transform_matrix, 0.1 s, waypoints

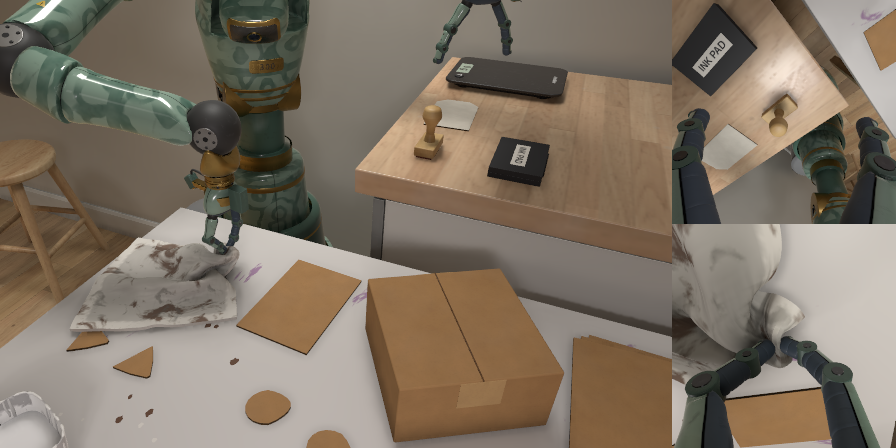R 357 -141 38, 0 0 -100, -56 83 0, 1, tips 0 -10 94, 0 2 97. L 409 180 284, 0 0 -100, 0 -100 0, 83, tips 0 50 96, 0 -49 97. Camera 972 -226 477, -77 31 -56, 37 93 1
right matrix: -0.825 -0.565 0.000 0.357 -0.565 0.825 0.000 -0.141 0.000 0.000 -1.000 0.038; gripper: 0.001; thumb: 0.000 -0.010 0.094; index: 0.000 0.002 0.097
left matrix: 1.000 0.000 -0.003 0.409 0.000 -1.000 0.001 0.180 -0.003 -0.001 -1.000 0.284; gripper: 0.083; thumb: 0.000 0.050 0.096; index: 0.000 -0.049 0.097

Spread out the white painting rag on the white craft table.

right matrix: -0.982 -0.188 0.002 0.353 -0.188 0.982 0.005 -0.096 -0.003 0.004 -1.000 0.038; gripper: 0.000; thumb: 0.000 0.002 0.089; index: 0.000 -0.022 0.079
left matrix: 1.000 0.000 -0.002 0.409 0.000 -1.000 0.001 0.180 -0.002 -0.001 -1.000 0.283
